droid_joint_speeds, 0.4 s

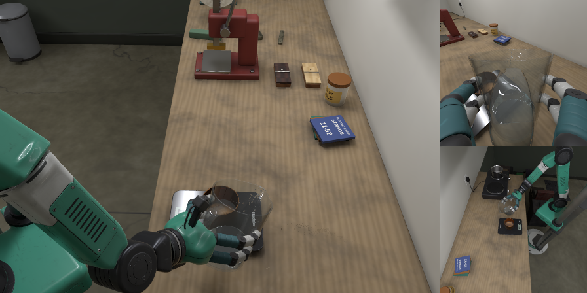R joints -36 19 134 106 49 -60, 322 411 159, -3 87 -49, 100 3 1, 104, tips 19 -62 148, 18 58 147, -18 55 147, -18 -59 147. Torso joints 768. Camera 636 90 799, -52 50 -69, 69 73 0

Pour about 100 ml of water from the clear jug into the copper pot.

[-0.02, 0.23, -0.12, 0.38, 0.19, -0.24, 0.29, 0.000, 0.000, 0.000, 0.000, 0.000, -0.002, 0.000, 0.000, -0.002, 0.000, 0.000, -0.002, 0.000]
